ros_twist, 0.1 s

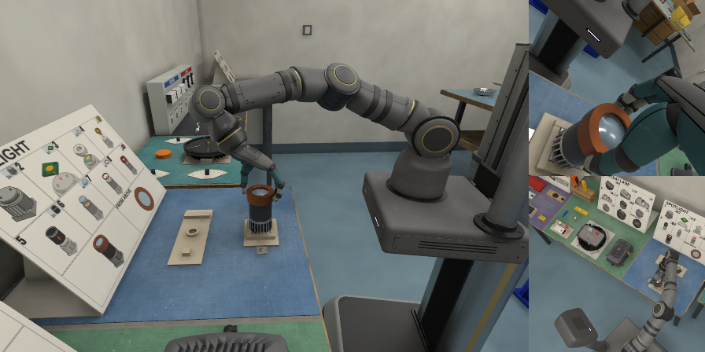R 459 185 935, 0 0 -100, -99 17 0, 58, tips 13 5 105, 18 74 106, 3 76 106. Base. Camera 377 730 1256, 12 -88 -45, -99 -13 0

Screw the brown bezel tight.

twist: {linear: {x: 0.000, y: 0.000, z: 0.000}, angular: {x: 0.00, y: 0.00, z: 0.00}}
gripper: {position: 0.046}
thumb: {thumb_x: -0.001, thumb_y: 0.118, thumb_z: -0.001}
index: {index_x: -0.010, index_y: -0.070, index_z: 0.000}
middle: {middle_x: 0.001, middle_y: -0.028, middle_z: 0.000}
cmd_vel: {linear: {x: 0.000, y: 0.000}, angular: {z: 0.00}}
